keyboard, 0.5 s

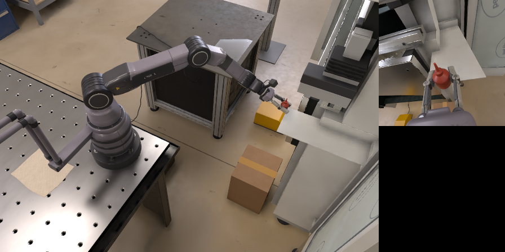R 381 899 820, 82 43 -38, -42 0 -91, 29. Camera 1043, -1 78 63, 100 1 0

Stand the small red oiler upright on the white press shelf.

> d30 f26 s19 x29
